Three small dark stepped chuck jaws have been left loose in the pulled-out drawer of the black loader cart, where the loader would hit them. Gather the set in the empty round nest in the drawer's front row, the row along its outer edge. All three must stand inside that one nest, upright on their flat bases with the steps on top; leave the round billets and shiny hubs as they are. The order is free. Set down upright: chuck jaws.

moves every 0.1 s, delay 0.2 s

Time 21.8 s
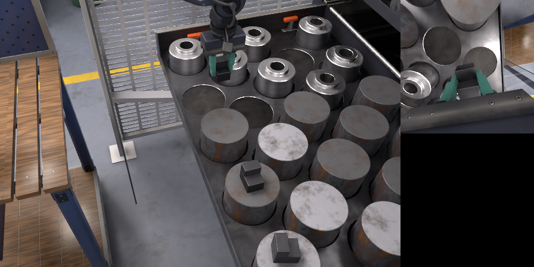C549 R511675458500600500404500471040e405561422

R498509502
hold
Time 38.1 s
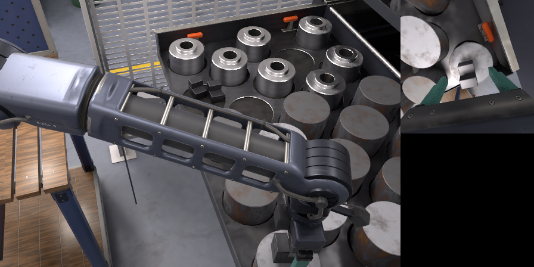C549 R541672325500600500500500400073e421593351

hold
hold
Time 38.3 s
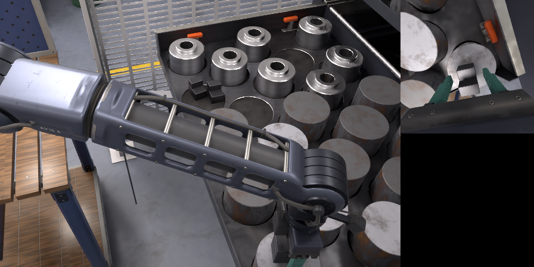C549 R541676325500600500501500400060e421594351

R500501500500500500460
R500500501500500500460
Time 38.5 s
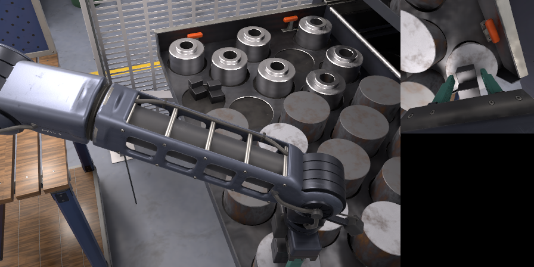C549 R541678325500600500501500400060e422594351

R500500500500500500460
hold
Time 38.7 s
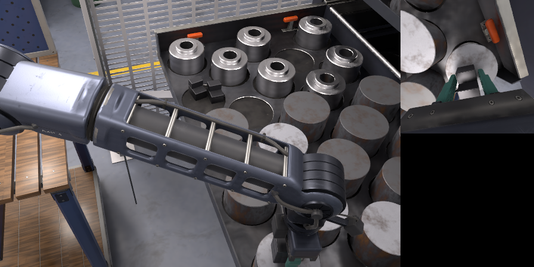C549 R542678325500600500501500400040e422594351

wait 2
R499491502500501500500
R498481506500502500500
R493472520500506500500
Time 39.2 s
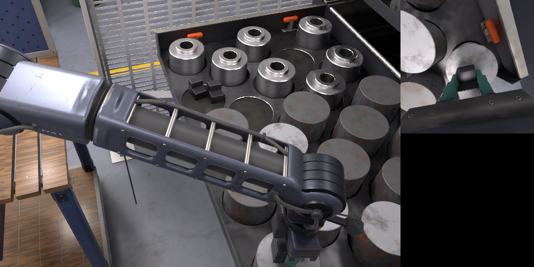C549 R542678325500600500501500400040e422594351

R488467536500509500500
R482472552500514500500
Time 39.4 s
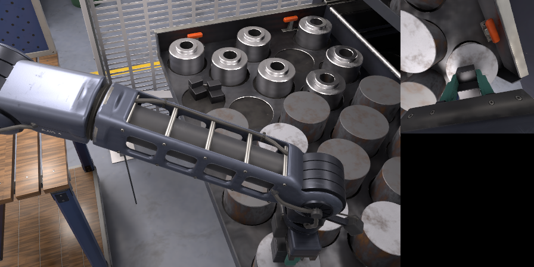C549 R541675326500600500500500400040e421592352

R479481562500517500500
R477490567500520500500
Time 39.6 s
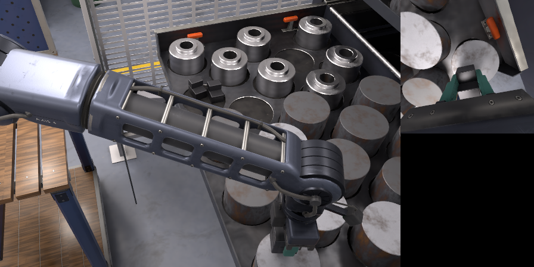C549 R539671331500600500494500400040e418585355

R476495570500521500500
R476497571500522500500
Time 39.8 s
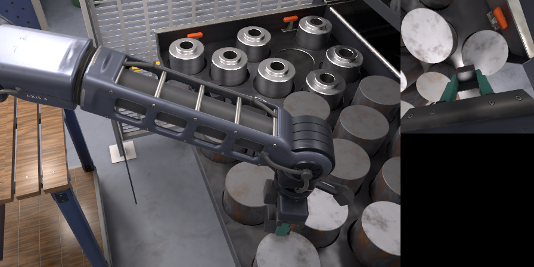C549 R536668341500600500485500401040e415578360

R476497570500523500500
R476497569500524501500
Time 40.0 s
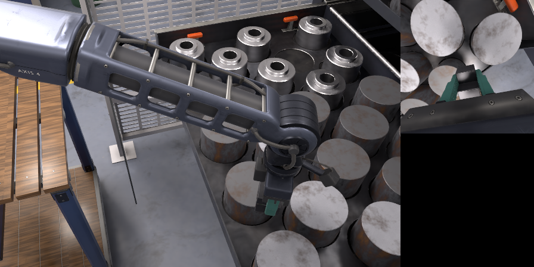C549 R532668352500600500473500404040e412572366

R476497568500525501500
R477497566500525501500
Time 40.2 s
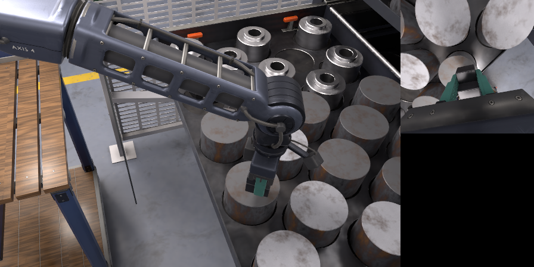C549 R529668363501600500461500408040e410567372

R477497566500525500500
R478497565500525500500
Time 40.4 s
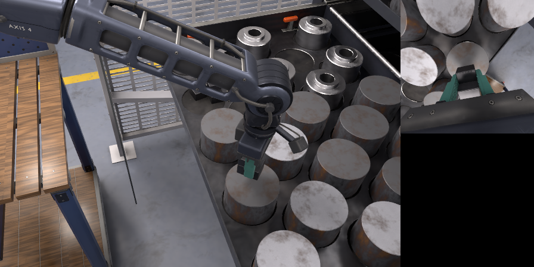C549 R525668374500600500449500414040e407563378

R477497566501525500500
R478498566501525500500
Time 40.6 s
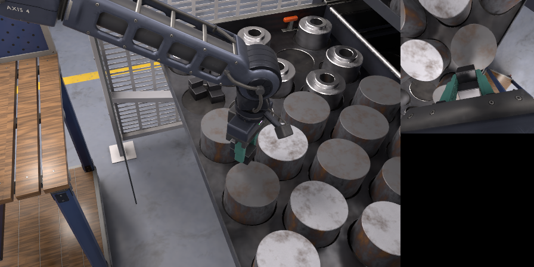C549 R522668384500600500438500422040e405560384

R477497567501525500500
R477498568500525500500
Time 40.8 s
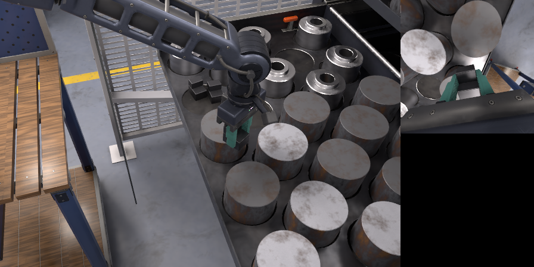C549 R518668394500600500428500431040e403557390

R477497569500524500500
R476498570500523500500
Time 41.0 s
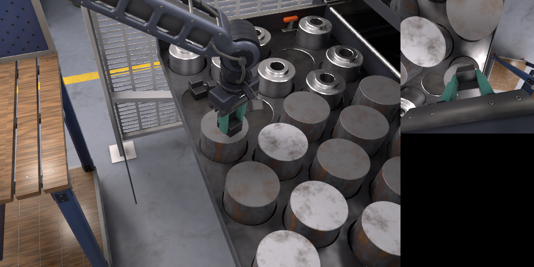C549 R515668405500600500419500442040e401555396

R476499570500522501500
R476502570500521500500
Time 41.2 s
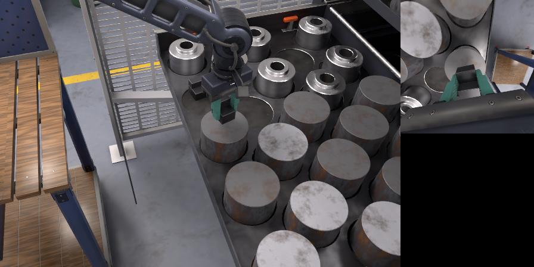C549 R511668416500600500412500453040e399553402

R477508568500520500500
R479519561501518500500
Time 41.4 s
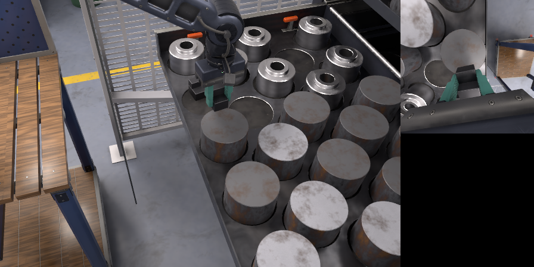C549 R507668427500600500407500464040e397552408

R482529550501515500500
R488533534501510500500
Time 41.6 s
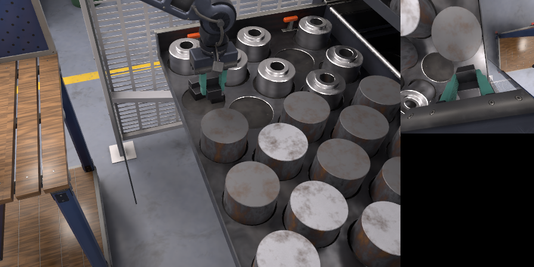C549 R504670438500600500403500474040e396552414

R493530519
R497520508
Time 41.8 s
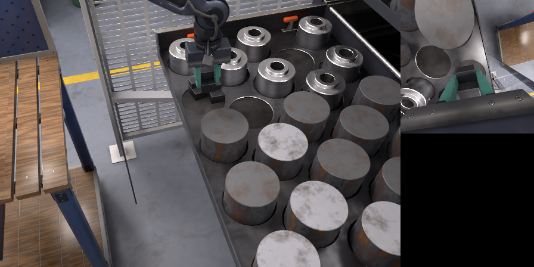C549 R501675446500600500402500482040e397553417

hold
hold
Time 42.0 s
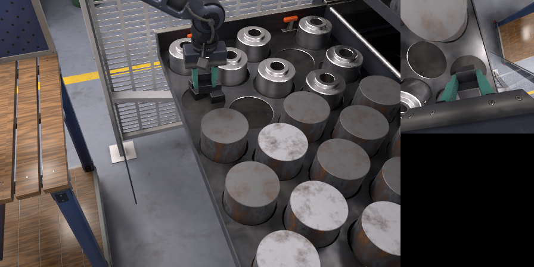C549 R500680448500600500401500485040e398555419

hold
hold
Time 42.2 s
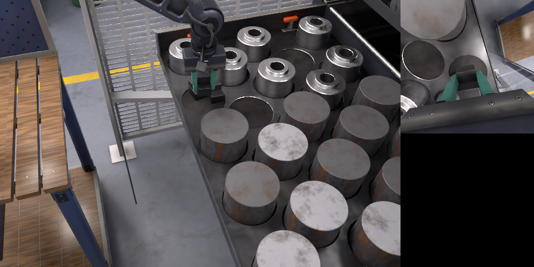C549 R500682449500600500401500485040e399555419

R499506500500502500500
R499516500500503500500
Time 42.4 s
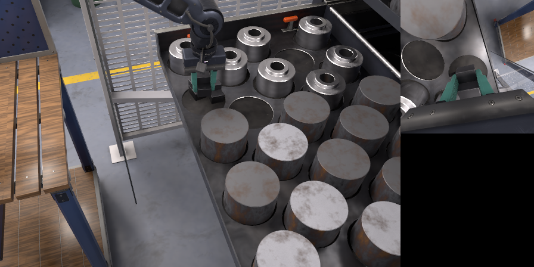C549 R500682449500600500401500485040e399555419

R499529501500503500500
R499536501500502500500
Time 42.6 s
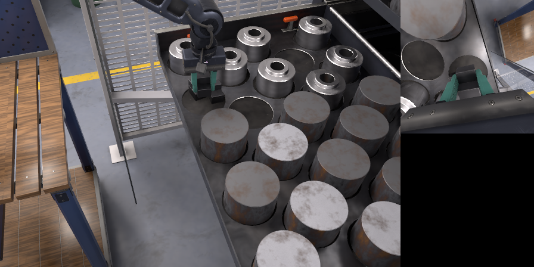C549 R500684449500600500401500487040e399556419

R499535501
R499529500
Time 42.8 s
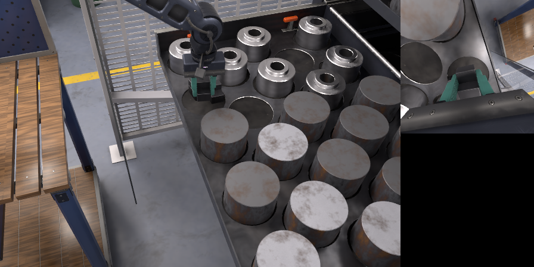C549 R500689449500600500401500488040e401558420

R500521500
R500515500
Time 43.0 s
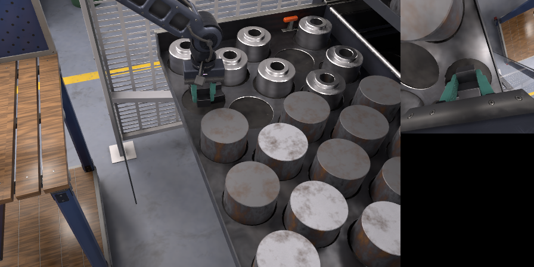C549 R500695449500600500401500489040e404560421

R500509500
hold
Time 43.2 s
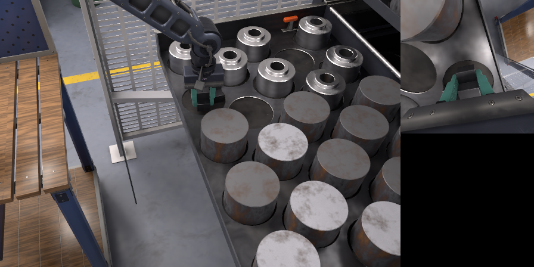C549 R500698449500600500401500489040e405562421

hold
R500498500
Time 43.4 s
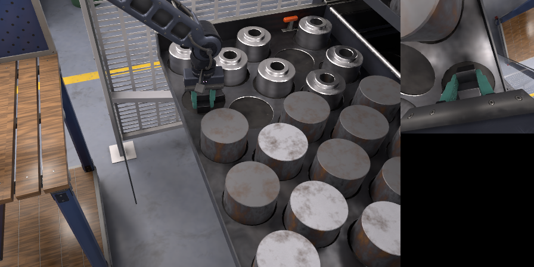C549 R500699449500600500401500489040e405562421

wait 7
R500498500500500500514
R500500500500500500506
hold
hold
hold
hold
